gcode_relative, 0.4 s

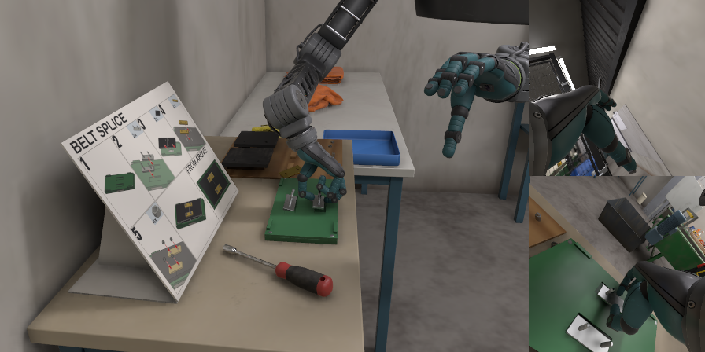R 454 -23 15, 22 2 -97, -78 60 -17, 10, tips 18 29 107, 18 63 109, 7 44 63, -10 43 56. L 539 325 299, 79 22 -57, -55 -15 -82, 96, tips 15 12 123, 21 -106 124, 4 -106 125, -13 -107 122. Base. Camera 1045 698 479, -49 -78 -39, -84 54 -2

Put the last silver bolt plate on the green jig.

T1 G91 G1 X-5.2 Y-0.6 Z-0.8 A1.4 B1.4 C0.0 S0.0
T1 M100 (thumb) -1.4 0.0 0.5
T1 M100 (middle) 0.0 1.0 0.1
T1 M100 (ring) 0.0 1.0 0.1
